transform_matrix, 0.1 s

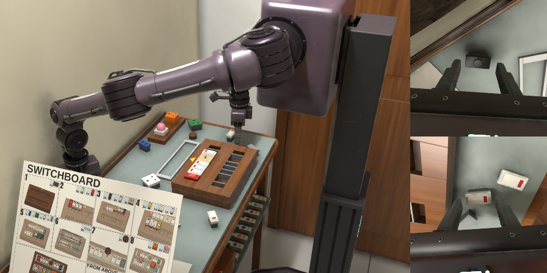R 287 -218 73, 0 0 -100, 29 -96 0, 54. L 580 275 75, 0 0 -100, -57 -82 0, 57. Base. Camera -171 1081 935, 35 -77 -53, -91 -40 -1
right matrix: 0.956 0.292 0.000 0.287 0.292 -0.956 0.000 -0.218 0.000 0.000 -1.000 0.073; gripper: 0.054
left matrix: 0.822 -0.569 0.002 0.580 -0.569 -0.822 0.000 0.275 0.002 -0.001 -1.000 0.075; gripper: 0.057
base: 0.000 0.000 0.000

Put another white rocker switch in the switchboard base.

right matrix: 0.954 0.300 0.000 0.286 0.300 -0.954 0.000 -0.219 0.000 0.000 -1.000 0.067
left matrix: 0.822 -0.569 0.002 0.580 -0.569 -0.822 0.000 0.276 0.001 -0.001 -1.000 0.075
